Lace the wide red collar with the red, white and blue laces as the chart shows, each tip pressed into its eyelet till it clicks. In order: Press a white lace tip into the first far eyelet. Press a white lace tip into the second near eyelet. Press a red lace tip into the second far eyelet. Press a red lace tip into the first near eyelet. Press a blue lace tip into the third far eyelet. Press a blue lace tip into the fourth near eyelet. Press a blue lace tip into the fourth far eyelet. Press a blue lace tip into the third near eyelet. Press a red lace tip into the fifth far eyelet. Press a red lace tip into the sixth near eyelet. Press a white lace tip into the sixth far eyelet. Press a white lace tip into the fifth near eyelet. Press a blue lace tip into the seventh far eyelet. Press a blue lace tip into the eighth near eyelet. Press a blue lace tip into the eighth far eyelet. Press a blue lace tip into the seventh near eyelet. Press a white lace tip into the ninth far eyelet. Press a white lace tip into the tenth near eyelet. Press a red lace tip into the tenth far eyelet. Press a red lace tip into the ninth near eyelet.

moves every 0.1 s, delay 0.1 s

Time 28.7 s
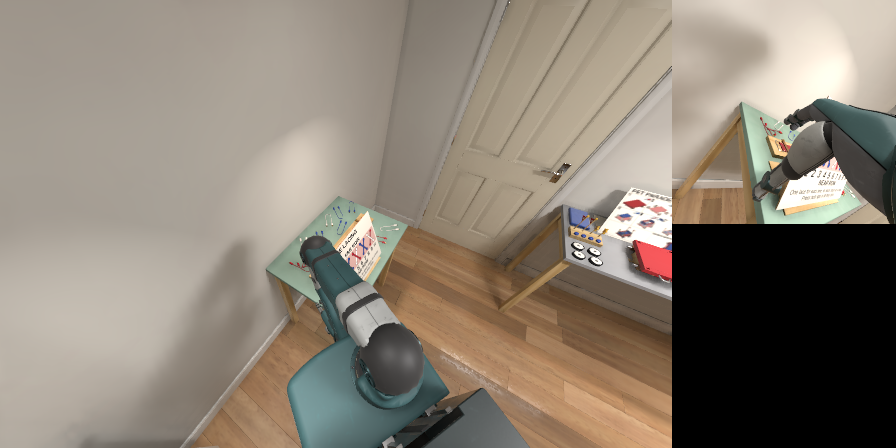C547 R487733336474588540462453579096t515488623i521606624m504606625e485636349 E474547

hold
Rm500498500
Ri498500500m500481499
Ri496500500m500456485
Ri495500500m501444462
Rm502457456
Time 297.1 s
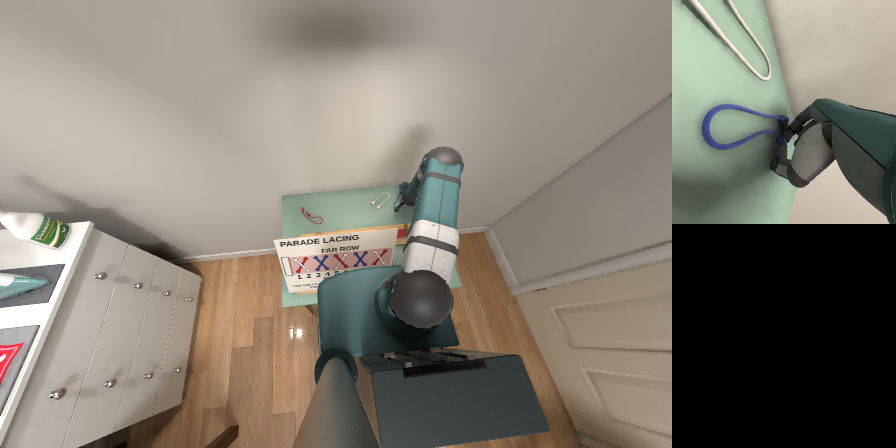C563 R593741413549586513475499597001t518535606i519557607m507544566e567612349 E494563

R500492500
R501486500t500503499i501495498m500501499
R500481500t500501499i501497498
R500481500m500501500
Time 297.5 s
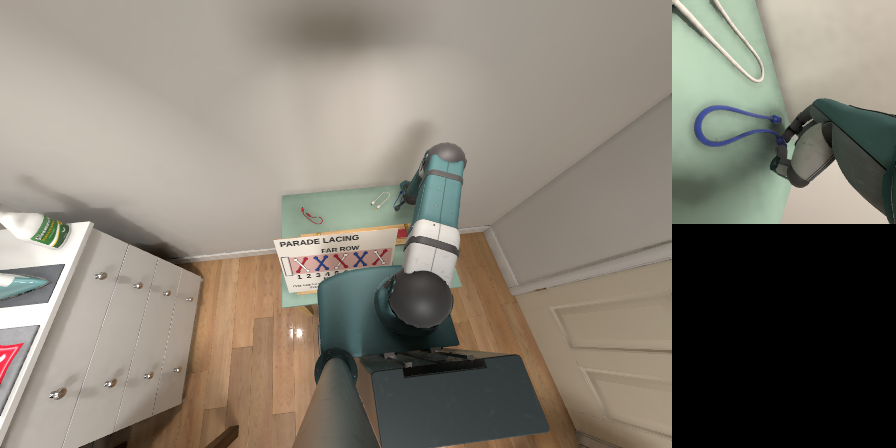C563 R593737413549586513475499597001t518534606i518557608m507544563e567609348 E494563

R500487501m500500501
Ri500496498
hold
hold
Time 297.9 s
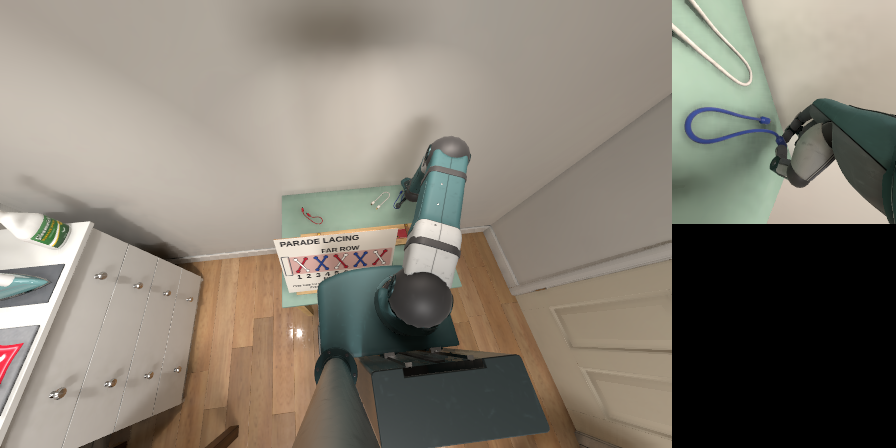C563 R593733413549586513475500597001t518534606i518557608m507544564e567604348 E494563

hold
R489500489500501502500
R476501478499501505500
R462502466498502508500
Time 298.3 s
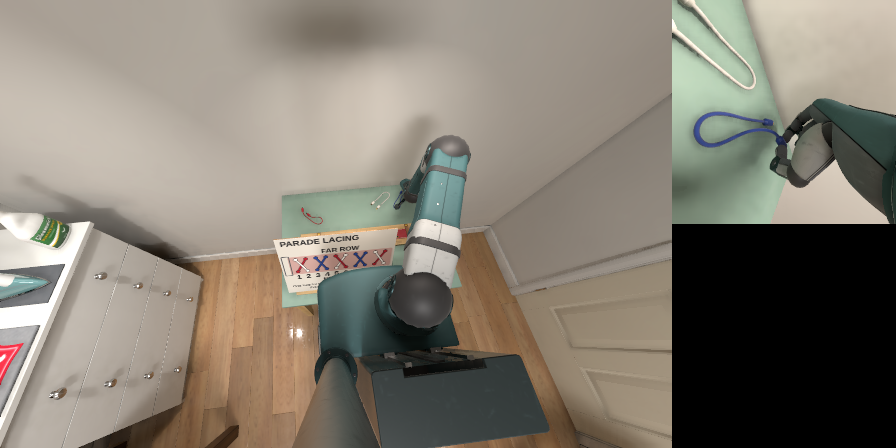C563 R590733410547587513475499597001t518534606i518557608m507544564e566603348 E494563

R453503458498503510500t500502500
R448504453498504511500i501496498
R450505454497504511500t500502499i501495497
R468510464497503508500t500504498m500501499
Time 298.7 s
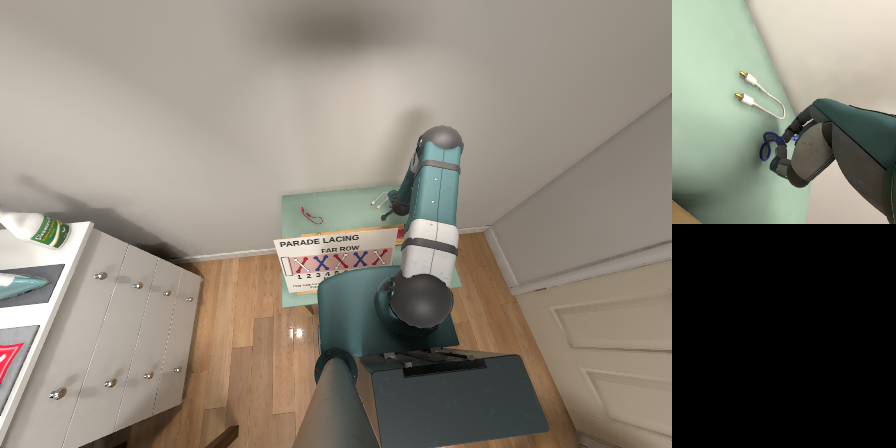C563 R570735392535593509480499598001t518534606i519557608m507544564e560597349 E494563

R488516476498503504500i501494497
R504517489499504502500t500505498
R512513499500504501500t500503499i501495498m500500499
R509507502t500501499i501497498m500499500
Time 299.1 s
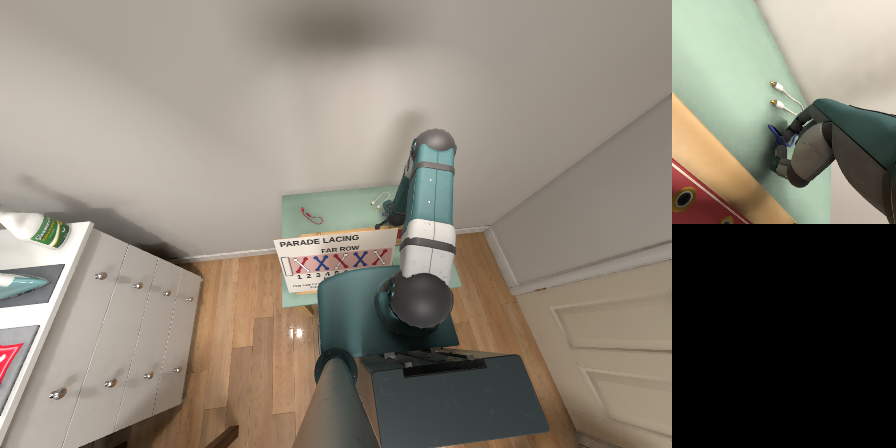C563 R566740384529595505485499599002t518534606i519557608m507545563e557600350 E494563

Rt500503499i501496499m500499501
R501501500
Rt500504499i501495498
Rt500505498i501494497m500501500
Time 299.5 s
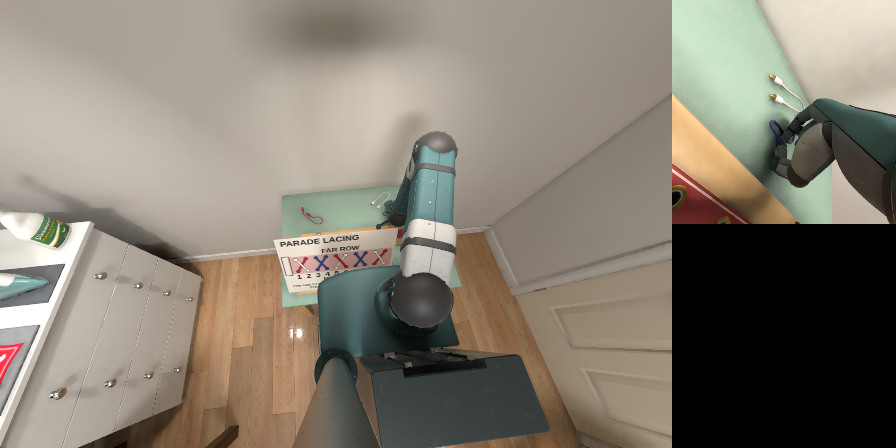C563 R568741384529595505486499599001t518534606i519556608m507544564e559602350 E494563

Rt501506498m500501499
Ri501493496
Rt500505498i500495497m500500501
Rt500500499i500501499m500499505
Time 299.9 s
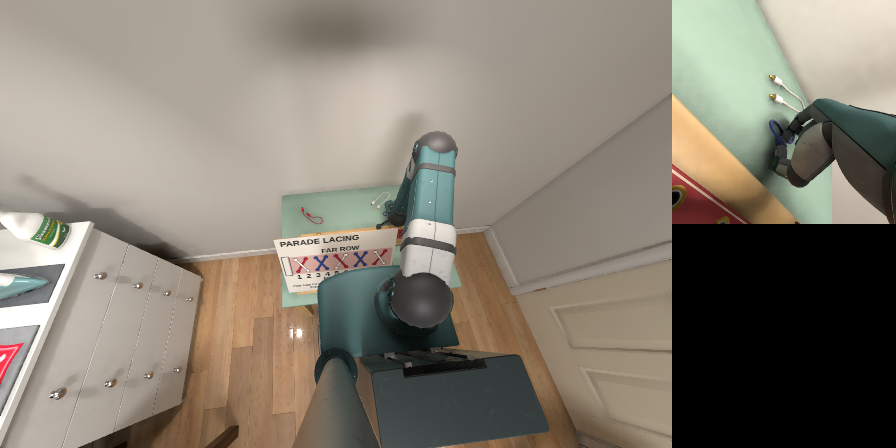C563 R568741384529595505486499599001t518534606i519556608m507545563e559602350 E494563

Rt500496502i499507500m500499508
Rt500495501i499508500m499499509
Rt500494501i499509500
Rm500500502
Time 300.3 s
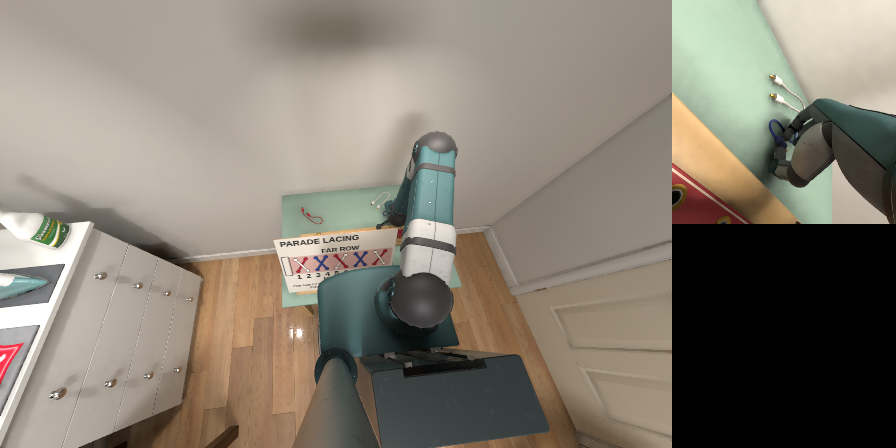C563 R568742384529595505486499599007t518531607i518562607m506544572e559602350 E494563

Rt499499499i499505500m500500501
Rm500500501
Rt500501500
Ri500500501
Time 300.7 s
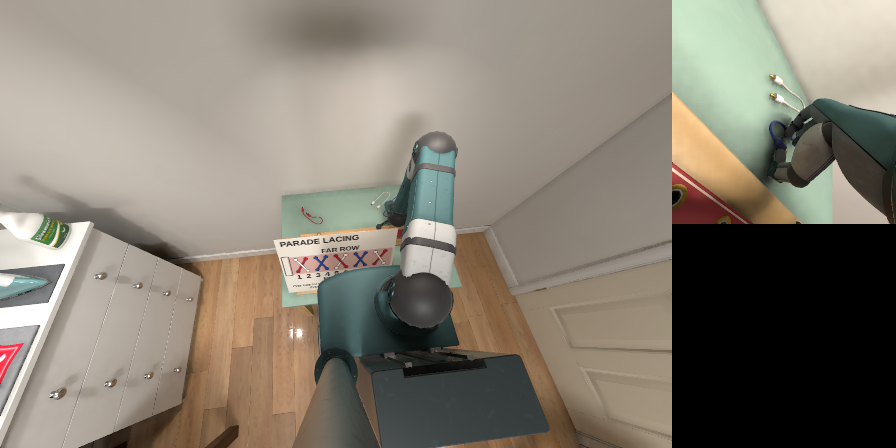C563 R568742384529595505486499599012t517529606i517568607m506544574e559602350 E494563

R500496500i500499501
R500490500i500498501
R500485500i500497500
R500483500
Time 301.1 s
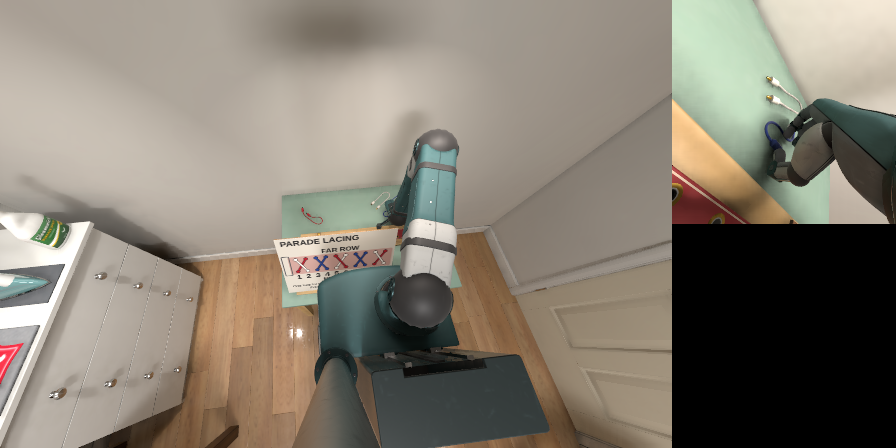C563 R567739384529595505486499599011t518529607i517567608m506544574e559600350 E494563

R500487500498508507500
R499494500495518515500
R498499499492525520500
R498500500491529522500
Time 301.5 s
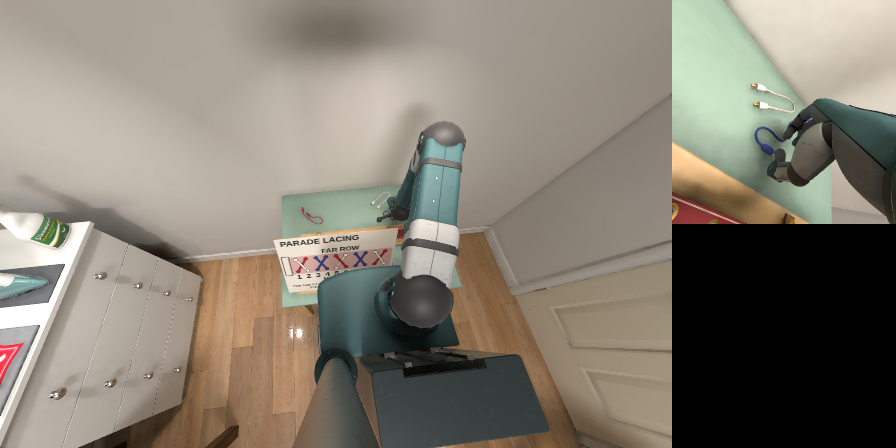C563 R567735384516599496503503600010t518529607i517565608m506544574e559594349 E494563

R498500500491531521500
R498500499491531519500
R498499499491532518500
R498499499490533516500
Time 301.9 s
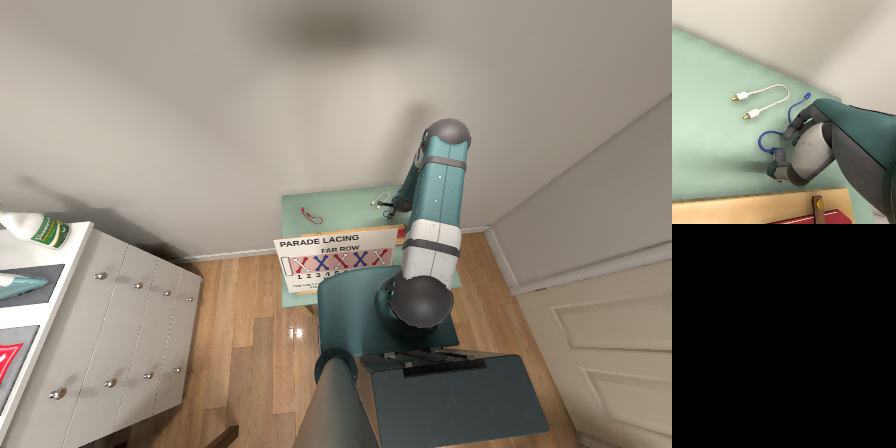C563 R564735383486598485538520591010t518529607i517565608m506544574e561592348 E494563

R498500499490533515500
R498500499489534513500
R498500499489534512500
R497500499488534510500
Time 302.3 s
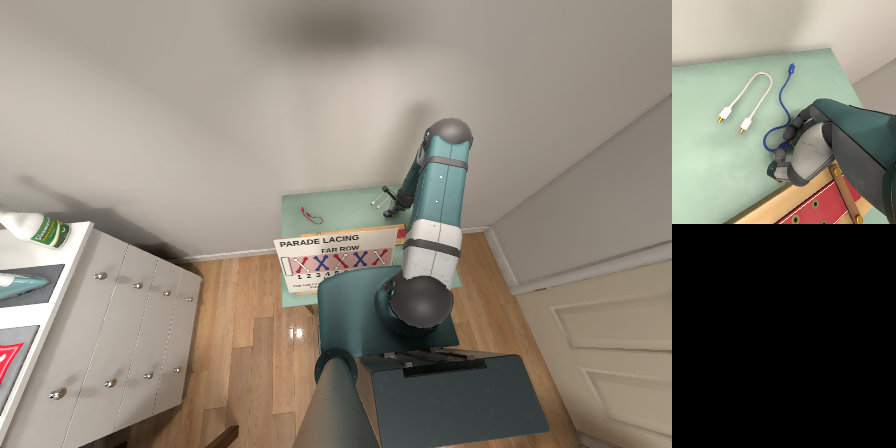C563 R562735382454588486571546554010t518529607i517565608m506544574e561591348 E494563

R497500499487535508500
R497499499487535507500
R496499499487535505500
R496499500486535503500
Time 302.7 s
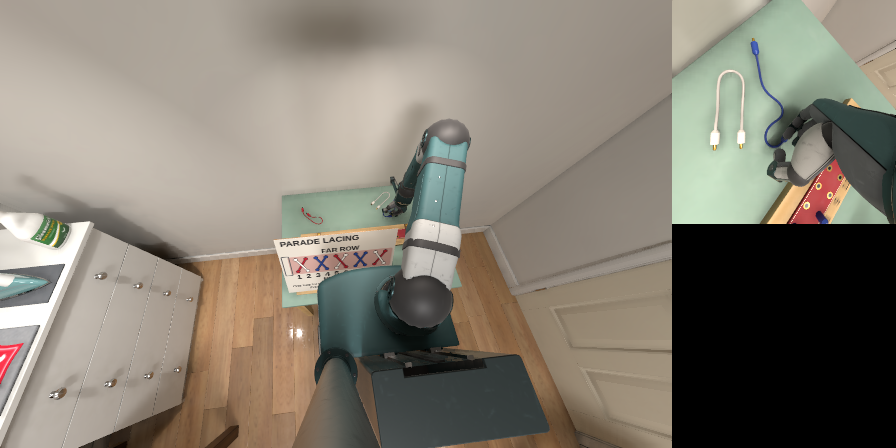C563 R560734382440580498580560505010t518529607i517565608m506544574e561592348 E494563

R496499500485534501500
R495499500485534499500
R495499500484534497500
R495499500483534495500
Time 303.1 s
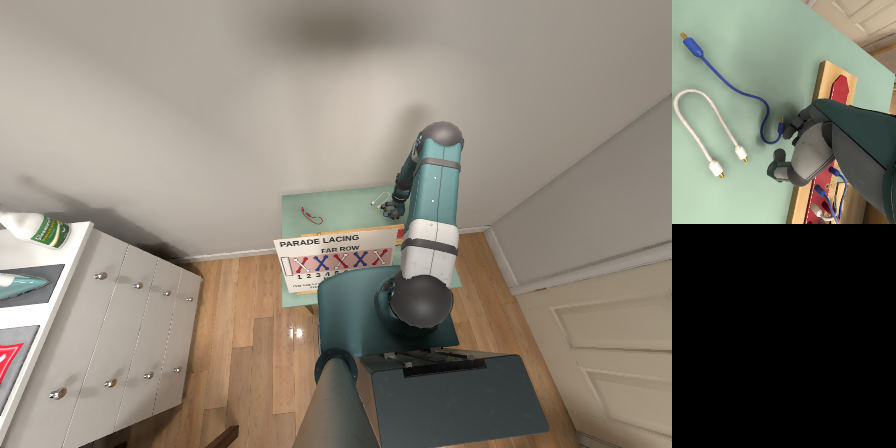C563 R558734383443581512569555453010t518529607i517565608m506544574e558594349 E494563

R495499500483533493500
R495500500483532490500
R496499501483532488500
R496499501483531486500
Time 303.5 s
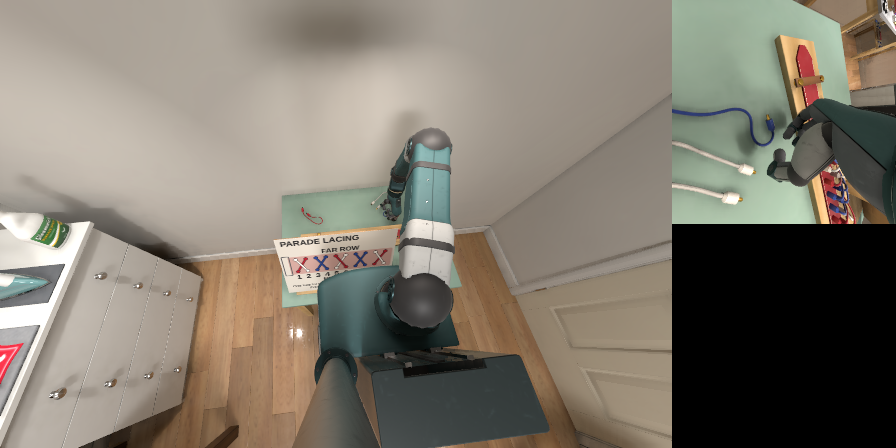C563 R557734383460590514542532415010t518529607i517565608m506544574e555600351 E494563

R496500501484528486500
R497501501485524486500
R497500500488518488500
R498500500492512491500
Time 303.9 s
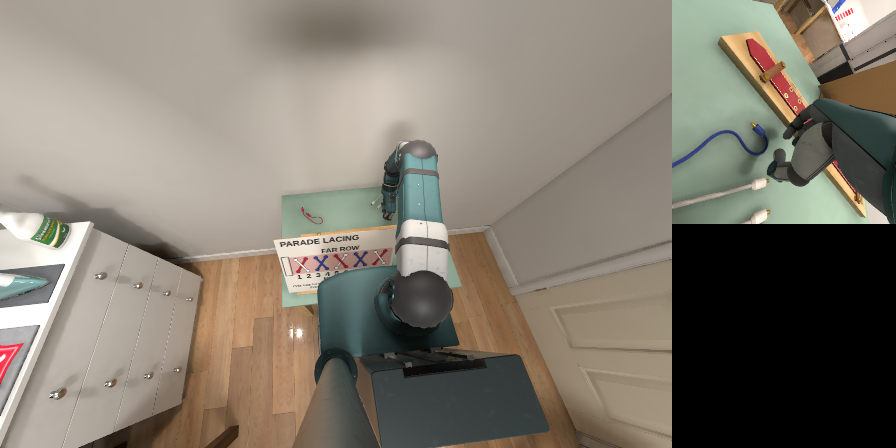C563 R556734383483599504509505401010t518529607i517565608m506544574e551611352 E494563

R499500500496507495500
hold
hold
R506508499500501500500t500501500i501497500
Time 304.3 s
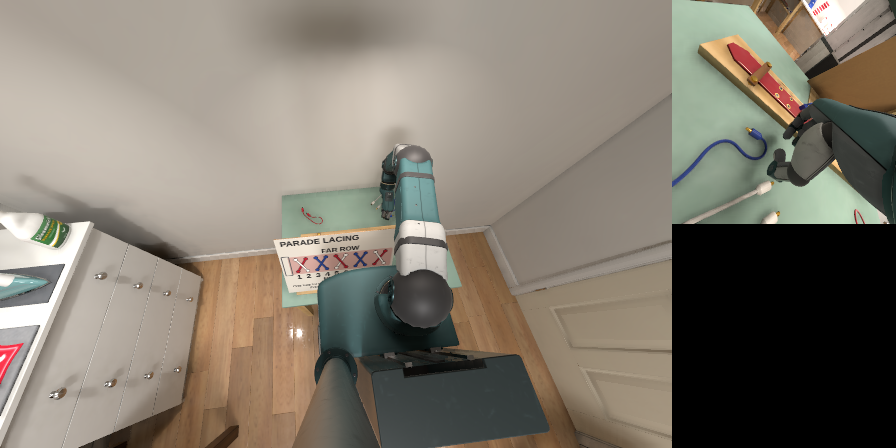C563 R556734383490600500501500400010t518529607i517565608m506544574e550615352 E494563

R511516497500503500500t500504500i501494500
R510520497
R507518498500502500500i500494500
R503512499t500502500i501494500
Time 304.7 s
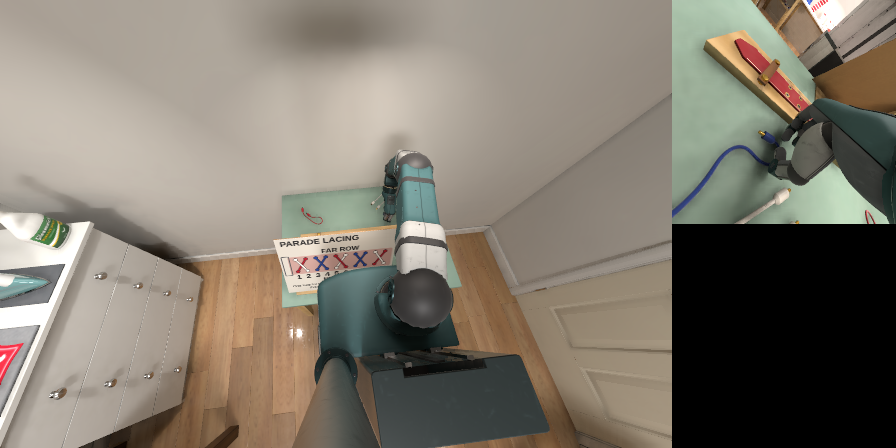C563 R559740382490599500498499400005t518532607i518560608m506544574e552621352 E494563

R500506500t500502500i501494500
Rt500497500i501495500
R500502501i500495500
R500502501i500495500
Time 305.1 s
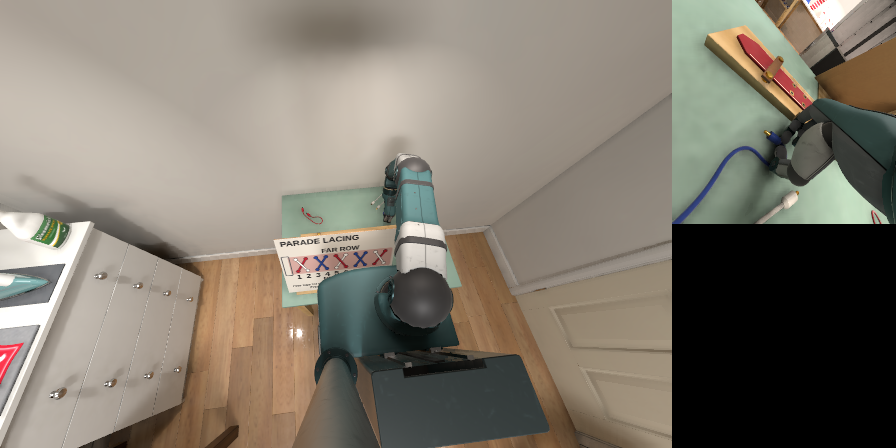C563 R560742382490600499497499400001t518533607i519554608m506544574e553625352 E494563

Ri500496500
Ri501496500
Rt500502499i500499500
Rt500505498i500497498m500500498
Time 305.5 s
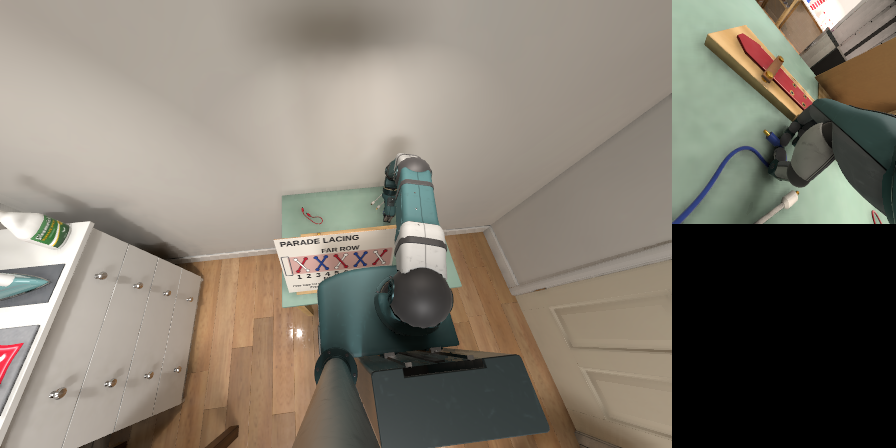C563 R560742382490600500497499400001t518531607i520549607m506544574e553624351 E494563

Rt501508497i501495497m500500497
Rt500508497m500500497
Rt500507497i501494497m500500497
R500499500t500507497m500500497
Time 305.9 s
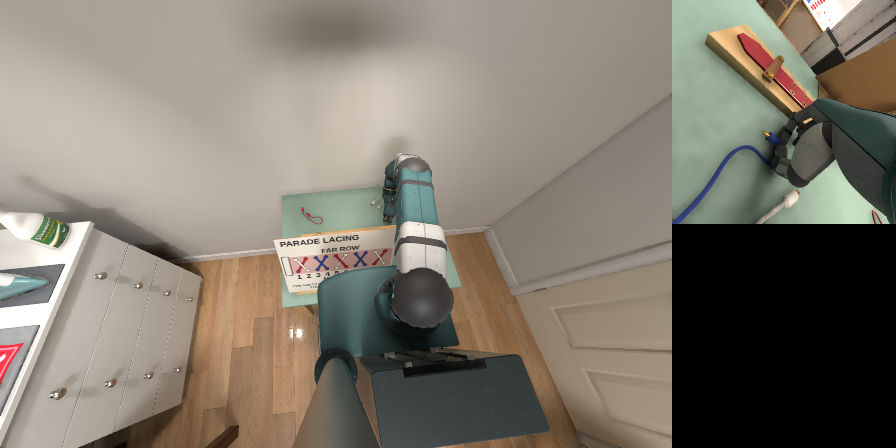C563 R560742382490600500497499400000t518535606i522549606m506544571e553625351 E494563

R500497500i499493496m500500497
R500491500t500506498i500494497m500500497
R500486500t500504499i500496498m500500497
R500482500t500503499m500500497
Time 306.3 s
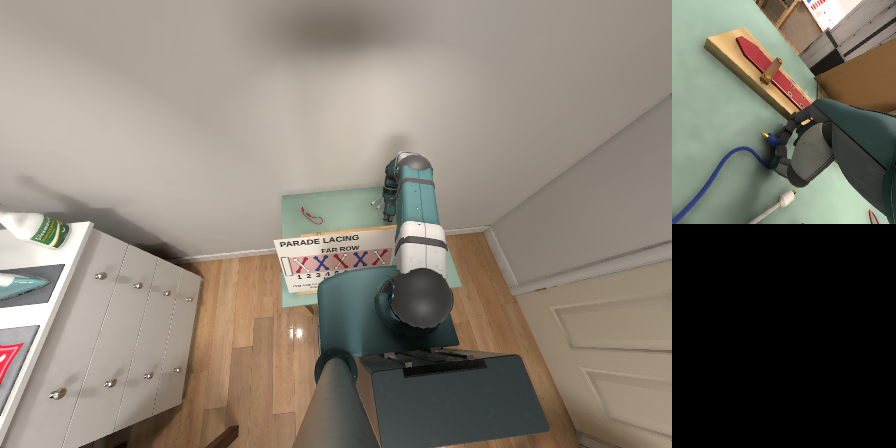C563 R560740382490600500497500400000t518535606i522549607m506544568e553622351 E494563

R500481500t500504498
R500487500m500501499
hold
hold
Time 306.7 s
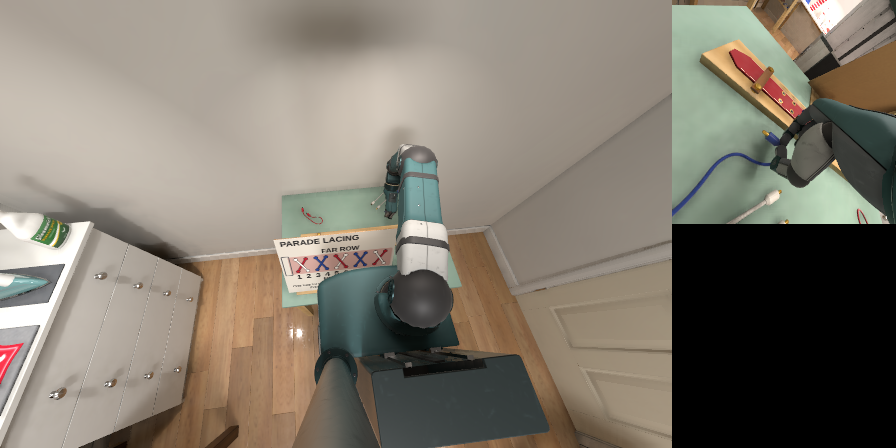C563 R560734382490600500497500400000t518535607i520549607m506544565e553615352 E494563

hold
R505485506501501500500
R512470514504502500500
R523464529512504498500
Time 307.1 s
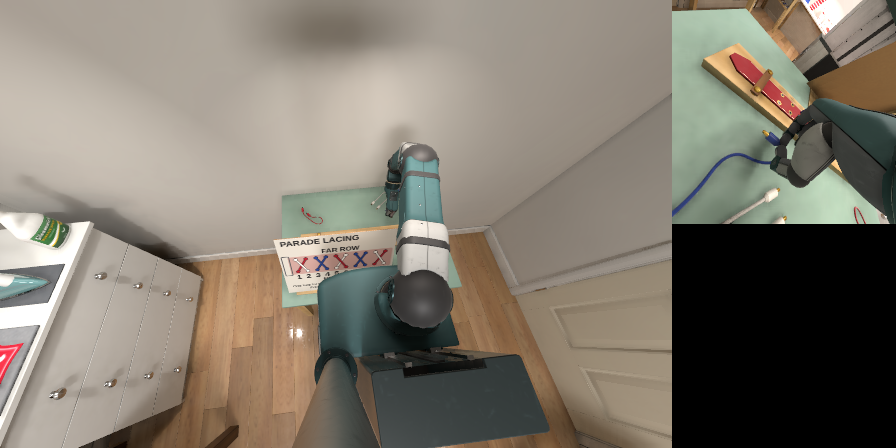C563 R561730383490600501496501400000t518535607i520549607m506545565e553614352 E494563

R531466542520505496500
R536467550524505495500
R536467551524505494500t500505498i501495497
R534463549523505494500t500506497m500500499
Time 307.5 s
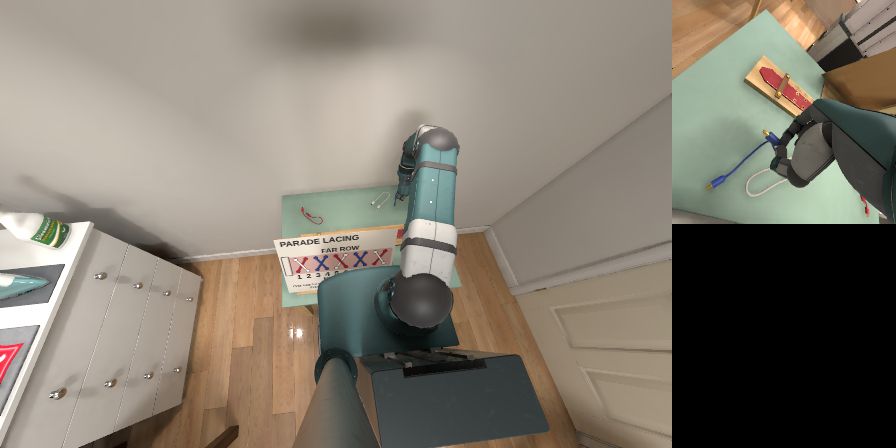C563 R575715402497596529490529405000t518535607i520549607m506545565e559600350 E494563

R530458543520503494500i501494496m500500498
R519446528513497497500t500507497i501493496
R508438511505492500500i501494496
R501445498499493501500t500504498i500496497
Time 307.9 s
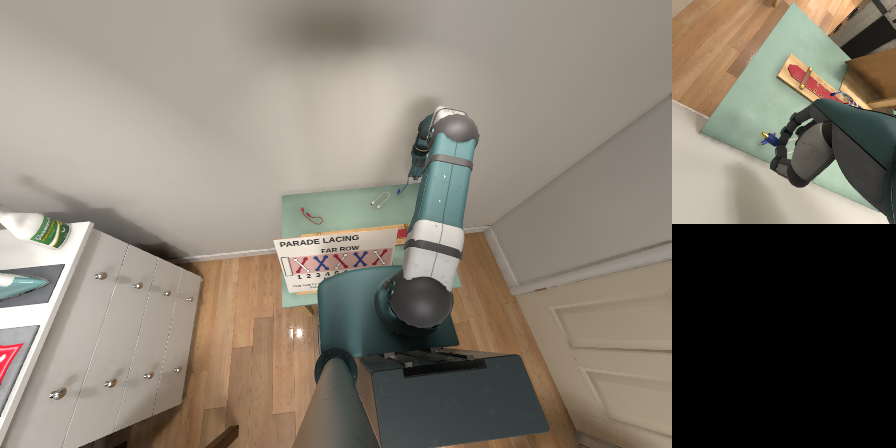C563 R585695418502586551493551414000t518535607i521548607m506545563e562588346 E494563

R500459491496496502500t500505498i500495497
R501474482493497503500t500506497
R502484473490497504500t500507497i499494496
R502492462489496505500
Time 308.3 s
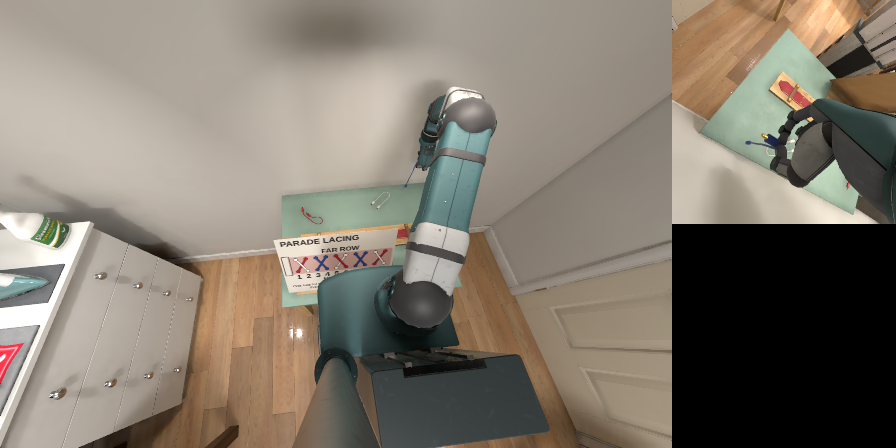C563 R586679412495589545497545411000t518535607i522548608m506545563e562576341 E494563

R502497453489495506500t500508496i499493495
R502500443489495507500t500509496
R502500434489496508500
R502500424490497509500i501492495
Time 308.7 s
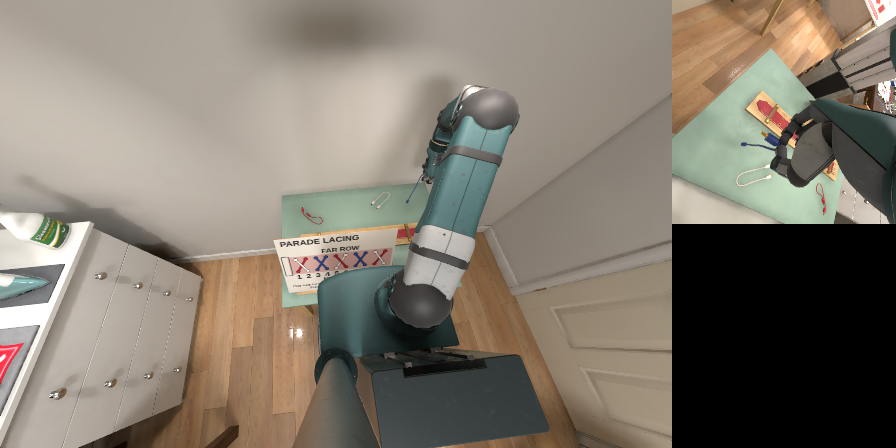C563 R586678390485594531500531405000t518535607i520549607m506545563e565568336 E494563

R502500417491498510500
R502500416493499510500
R501500419494500511500
R501500426495501511500
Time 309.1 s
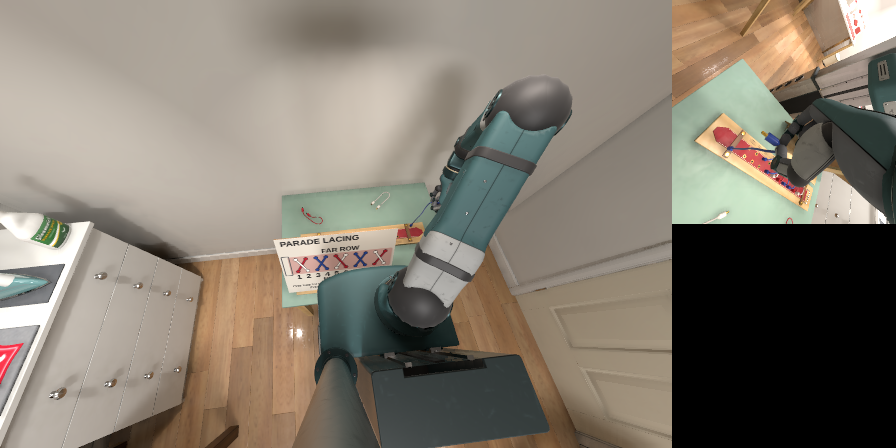C563 R587678356471593521498521402000t518535607i520548607m506545563e570556324 E494563

R500500435496502511500
R499500447497501511500
R499501457497500512500
R499501467497499513500
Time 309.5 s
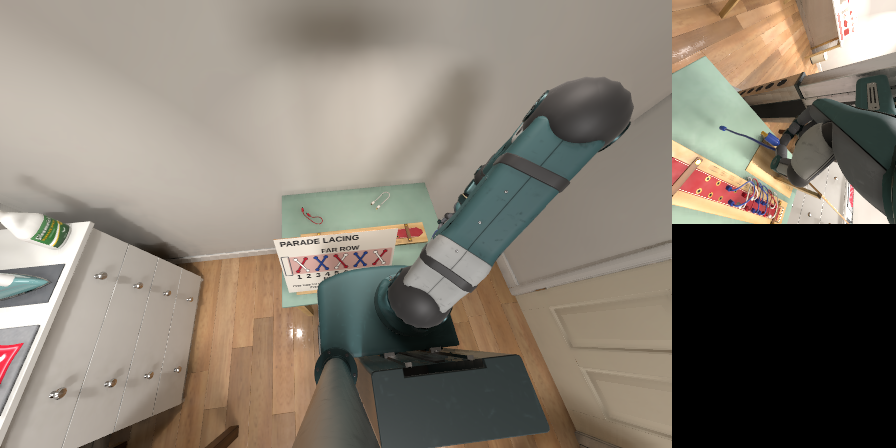C563 R588678330456588518494517402000t518535607i520548607m506545563e577550313 E494563

R499503476497498513500
R499516486496497513500t501507496i502493495
R496531496495495513500t500505498i501495497
R487540513494489512500t500504498i501496497
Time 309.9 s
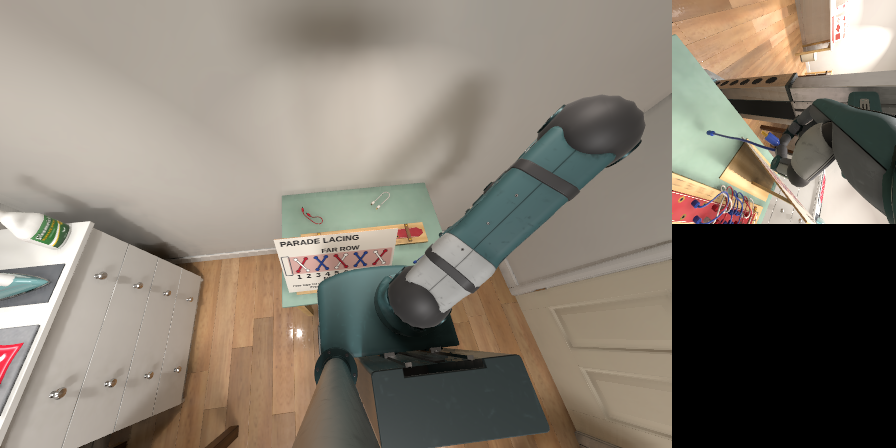C563 R587682320439579512494511401000t518535607i520548607m506545563e585555312 E494563

R475540528493482512500m500500501
R464533537492478511500t500505498
R460526541492477510500t500506497i501495496
R461524541493477509500i501494496
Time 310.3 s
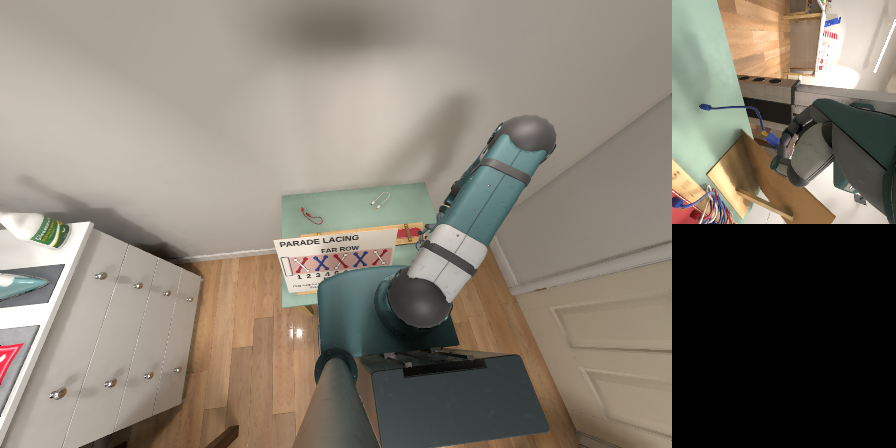C563 R575696331427567486519500402000t518535607i520549608m506544564e585576330 E494563

R462527541494478509500t500507496i501493495m500500499
R463528540495480509500t501508496
R464530537496481510500i502492495
R467538528496483511500
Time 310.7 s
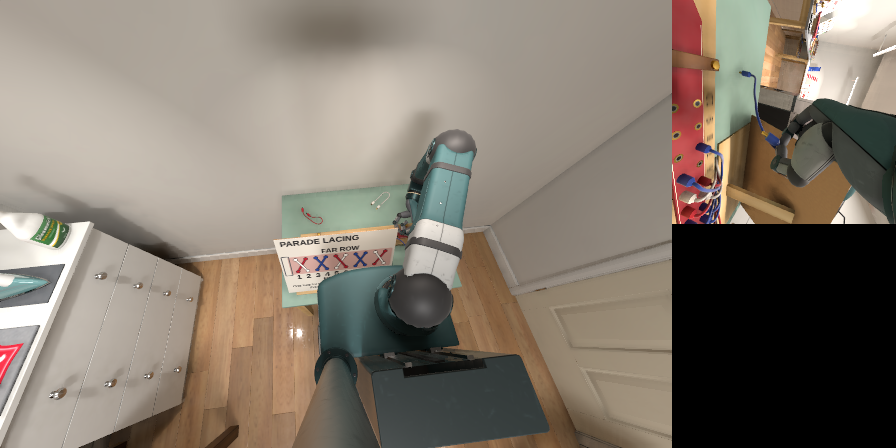C563 R558707347428554456549496413000t518535607i520549607m506544563e567598347 E494563

R473544517497486511500m500501500
R484539507498492507500
R494529501500497503500
R501515500
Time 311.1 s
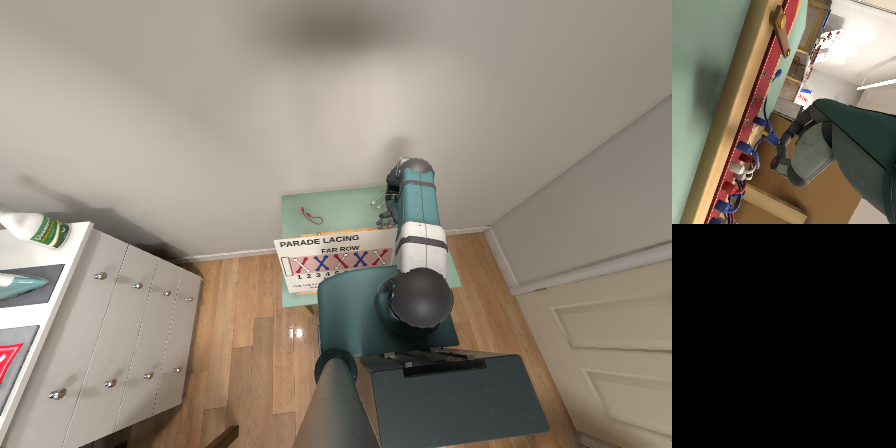C563 R547723353431543442564499423000t518535607i520548607m506545563e555625351 E494563

Ri501493496
Rt500505498i501495497
R501500500t500504498i501496497
Rm500499501
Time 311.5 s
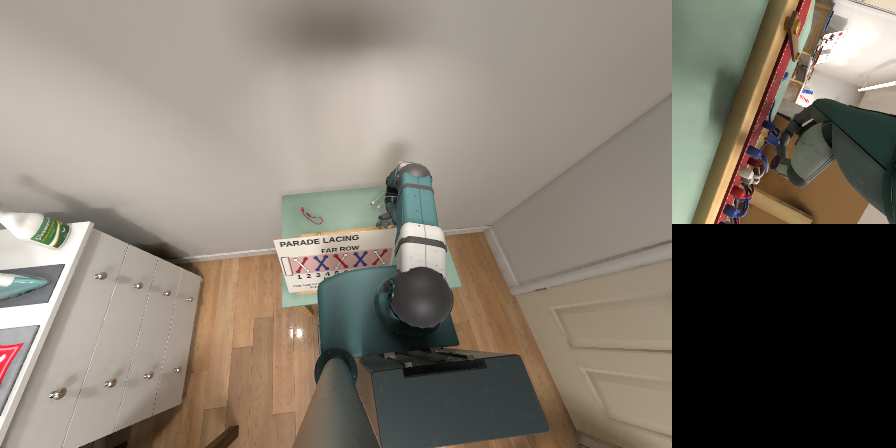C563 R548725353431543442564500423000t518535607i521548608m506545563e554629350 E494563

Rm500499502
hold
hold
hold
R501502499
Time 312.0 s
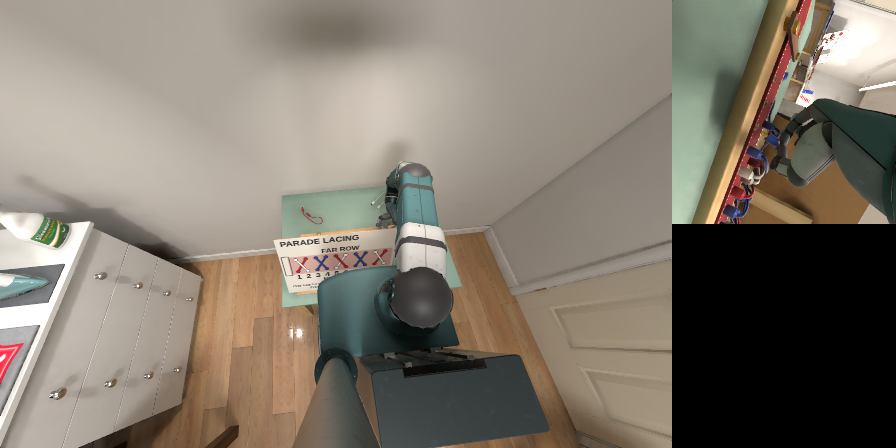C563 R548725353431543442564500423000t518535607i521549607m506544565e555629350 E494563

R502504497500501500500
R502505497
R501505499
R500504500
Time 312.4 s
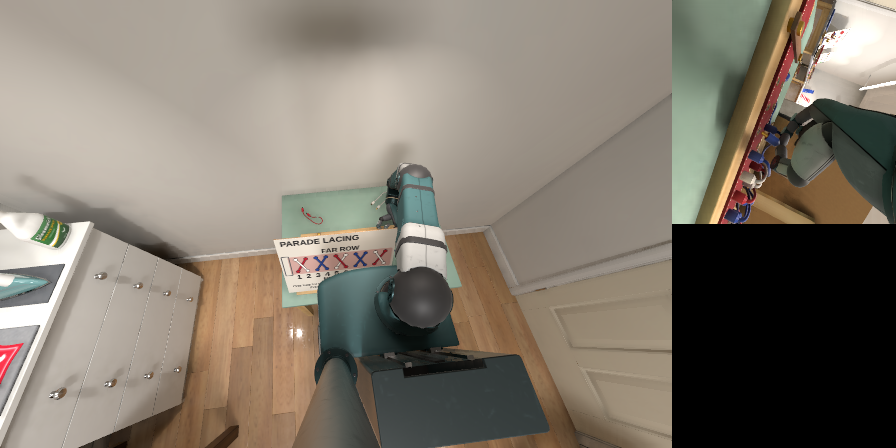C563 R548727352430543443563500422000t518535607i521549607m506544565e555630350 E494563

R500503500
R500503500
Rt500505498i500495497
R500502500t500506497i500494496m500500499
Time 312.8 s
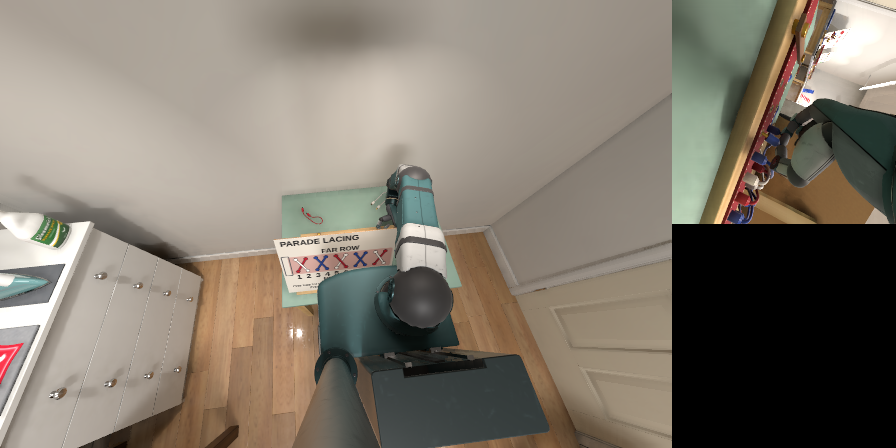C563 R548728352430543443563499422000t518535607i520549607m506544565e555632350 E494563

Rt500507497
R502502502i501493495m500501498
R503502504t500508496
R504502505500501500500t501509496i501492495
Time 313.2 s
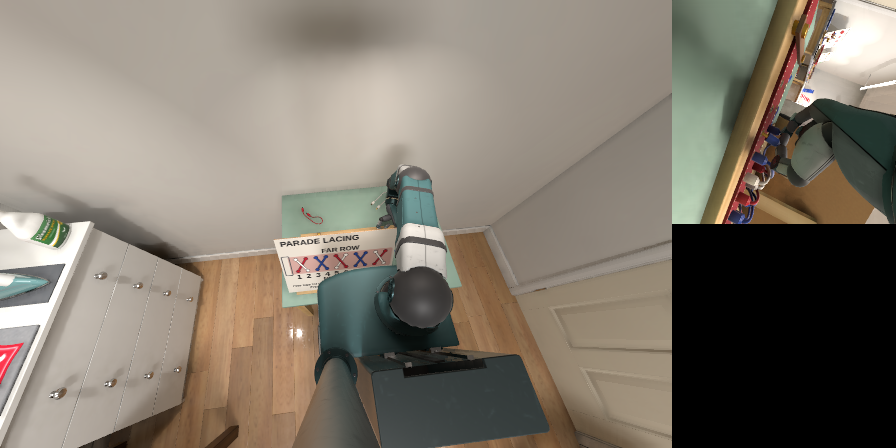C563 R549728353430543443563499422000t518535607i520548607m506545563e555632350 E494563

R505502505
R505502504500501501500t501508496i502492495
R504502503
hold
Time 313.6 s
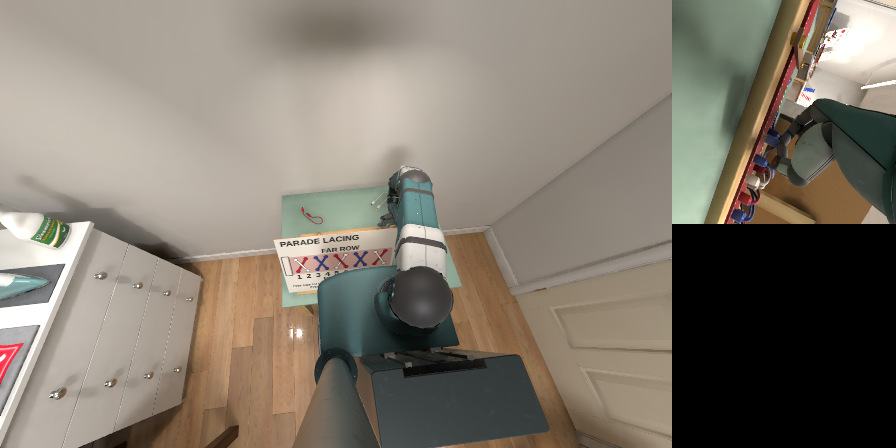C563 R550728355429543444562500421000t518536607i520548607m506545563e556634349 E494563

R501502501500500500500
R500503500
R499504500
R500504499
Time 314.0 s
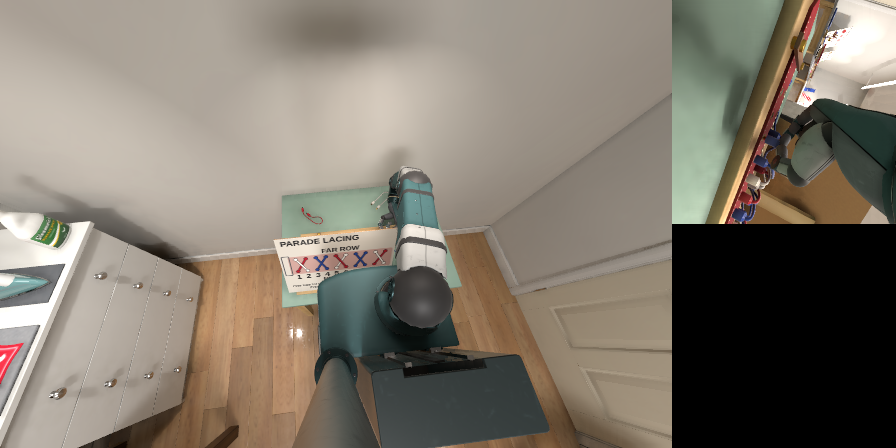C563 R551729355429543444562500421000t518536607i520548607m506545563e557635348 E494563

R500505498
R500505499
R499505499
hold
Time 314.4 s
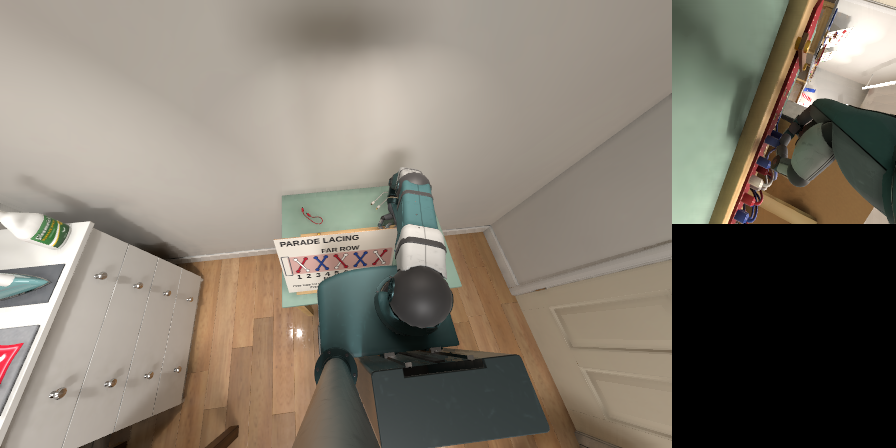C563 R550730355429543444562500421000t518536606i520548607m506545563e556636348 E494563

hold
hold
hold
R500502499t501507497i502494496m500499501
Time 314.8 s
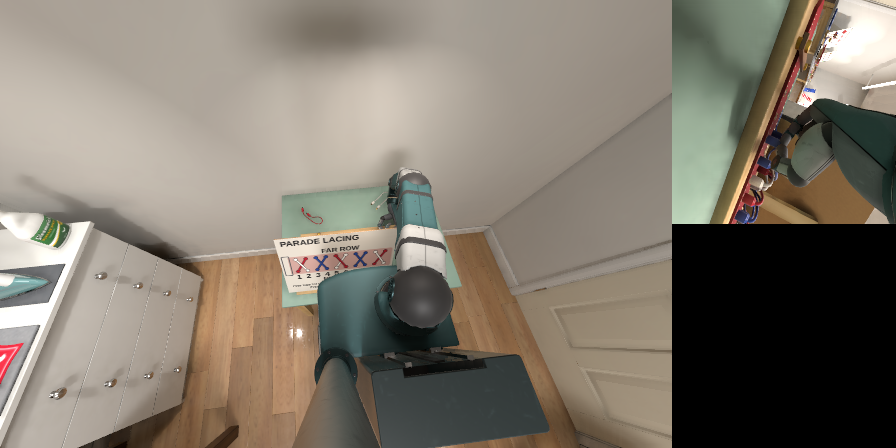C563 R550730355429543444562500422000t518536606i520549607m506545563e556637348 E494563

R500501499t500502499i500502499m500499505
R500500499t500497501i499511500m500499508
R500498500t500495500i498514500m500499509
R502493501t500494501i498514501
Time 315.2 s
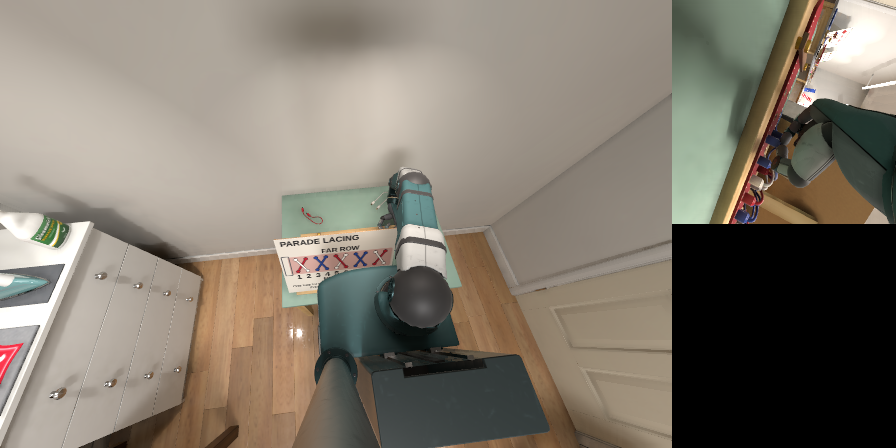C563 R550730355429543444562500422000t517535606i519555607m506544569e556636348 E494563

R504488502500501500500t501495501i499507501
R505480504t500498500i500502500m500500502
R507476502500502498500i500499500
R510483492502507489500t500501500
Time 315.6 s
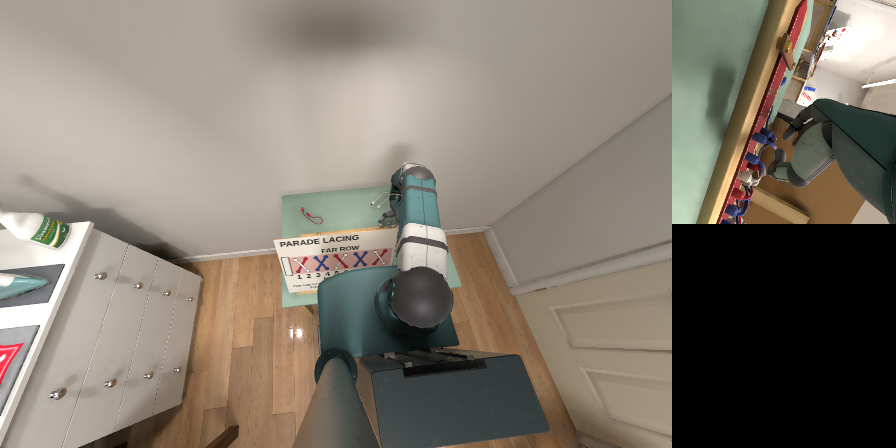C563 R552723356428544445561500421010t518529607i518564608m506543574e557631349 E494563

R512494479505512478500t500501500
R513499473507516472500
R512500473508519469500
R511501474507521469500
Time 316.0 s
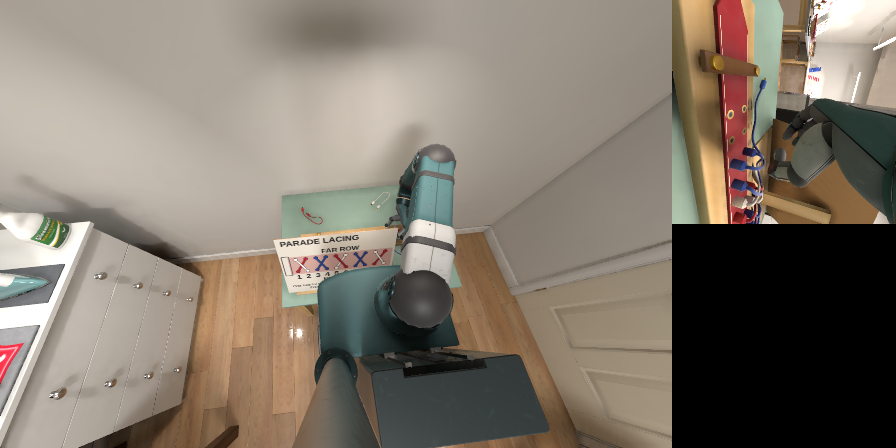C563 R558722348437568463543490410008t518530607i518564608m506543574e563612350 E494563

R510501475507522470500
R510502475507523472500
R510503476506524473500
R509507479506523476500
